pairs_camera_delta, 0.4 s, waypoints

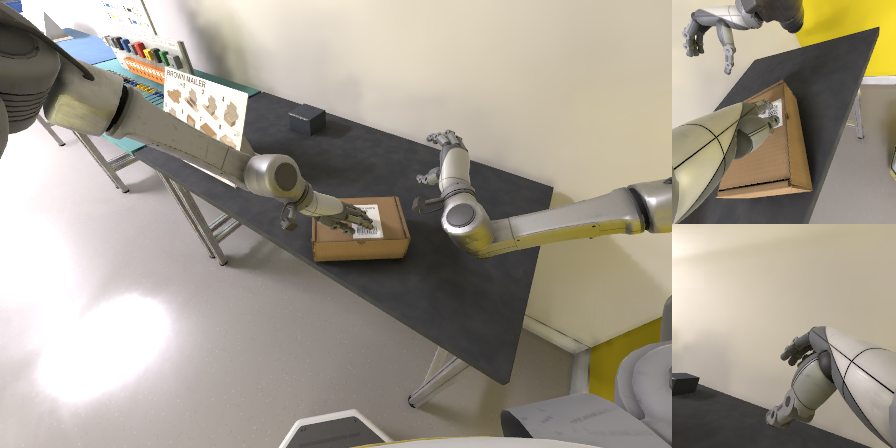R 225 -162 660, -19 -29 94, 31 -92 -23, 80, tips 11 3 134, 25 99 136, 7 99 136, -12 99 131. L -18 39 653, -5 68 73, -93 23 -28, 39, tips 30 -104 101, 29 -155 105, 6 -165 111, -20 -158 104. Base. Camera 1450, 0 -66 -75

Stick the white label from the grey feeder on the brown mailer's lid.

R: position x=-1 y=+1 z=-2 rotation rx=+0.1 ry=+0.0 rz=+0.0 grip=-1 thumb thumb_x=+0 thumb_y=+0 thumb_z=+0 index index_x=+0 index_y=+0 index_z=+0 middle middle_x=+0 middle_y=+0 middle_z=+0 ring ring_x=+0 ring_y=+0 ring_z=+0 | L: position x=-49 y=-26 z=-37 rotation rx=+1.0 ry=-1.0 rz=-2.9 grip=+1 thumb thumb_x=+0 thumb_y=+0 thumb_z=+1 index index_x=+0 index_y=+1 index_z=+0 middle middle_x=-1 middle_y=+0 middle_z=+0 ring ring_x=+1 ring_y=+1 ring_z=+1 | base forward=+0 left=+0 turn_left=+0.0
